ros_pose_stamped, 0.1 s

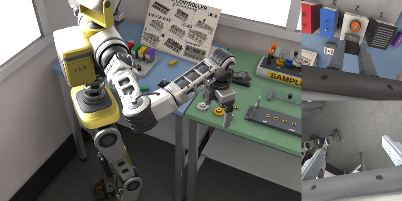R 290 -475 352, 0 0 -100, 0 -100 0, 110. L 242 529 114, 0 1 -100, -63 78 0, 25. Base. Camera -230 -1254 1232, 26 70 -67, 92 -38 -4
right_pose: {position: {x: 0.2902, y: -0.4753, z: 0.3520}, orientation: {x: 1.000, y: 0.000, z: 0.000, w: 0.000}}
right_gripper: {position: 0.1100}
left_pose: {position: {x: 0.2418, y: 0.5293, z: 0.1142}, orientation: {x: -0.333, y: 0.943, z: 0.003, w: 0.003}}
left_gripper: {position: 0.0248}
base: {forward: 0.0000, left: 0.0000, turn_left: 0.000}

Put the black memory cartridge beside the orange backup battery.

right_pose: {position: {x: 0.2902, y: -0.4753, z: 0.3518}, orientation: {x: 1.000, y: 0.000, z: 0.000, w: 0.000}}
left_pose: {position: {x: 0.2403, y: 0.5275, z: 0.1068}, orientation: {x: -0.333, y: 0.943, z: -0.002, w: -0.001}}
left_gripper: {position: 0.0008}
base: {forward: 0.0001, left: 0.0001, turn_left: 0.000}
